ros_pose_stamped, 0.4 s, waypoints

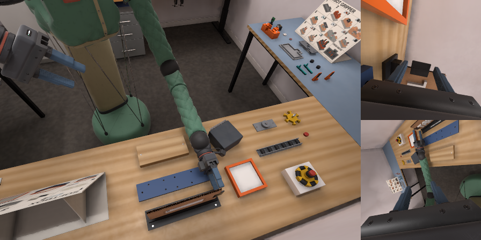R 682 -205 495, 25 65 -71, -26 -66 -70, 50. L 1066 40 84, 94 -34 -1, 1 -1 100, 66. Camera 1112 -220 823, -43 37 -83, 61 79 4
right_pose: {position: {x: 0.6824, y: -0.2048, z: 0.4953}, orientation: {x: -0.910, y: 0.171, z: -0.068, w: 0.373}}
right_gripper: {position: 0.0496}
left_pose: {position: {x: 1.0658, y: 0.0399, z: 0.0835}, orientation: {x: 0.584, y: 0.407, z: 0.403, w: 0.575}}
left_gripper: {position: 0.0658}

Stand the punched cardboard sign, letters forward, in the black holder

right_pose: {position: {x: 0.6816, y: -0.2048, z: 0.4959}, orientation: {x: -0.910, y: 0.171, z: -0.068, w: 0.373}}
left_pose: {position: {x: 1.0201, y: 0.0560, z: 0.1281}, orientation: {x: 0.584, y: 0.407, z: 0.403, w: 0.575}}
